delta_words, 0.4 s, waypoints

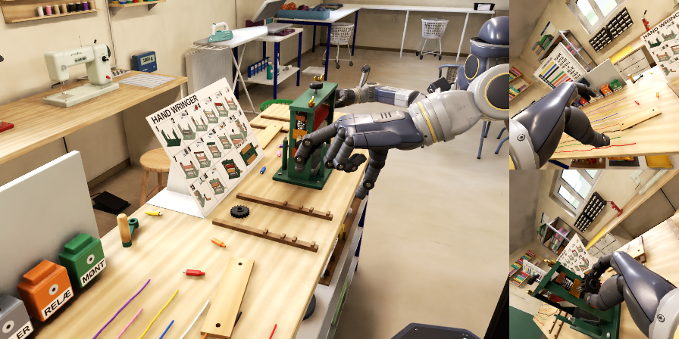R 269 439 1358, -41 3 -91, -91 0 42, 38, tips 12 20 124, 23 72 125, 6 74 126, -10 43 56, -22 42 51. L 117 283 515, -41 91 7, 90 42 -14, 86, tips 15 4 124, 24 -97 125, 6 -98 126, -10 -40 66, -21 -39 59. Base. Camera 600, 0 47 88, 100 0 0

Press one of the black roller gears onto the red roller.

R left 7 up 1 near 19 close 15t506541484i498481495m500477491r500500500l501499501 L near 1 tipaway 0 close 1t500501500i500500500m500499500r500500500l500500500 B500500500
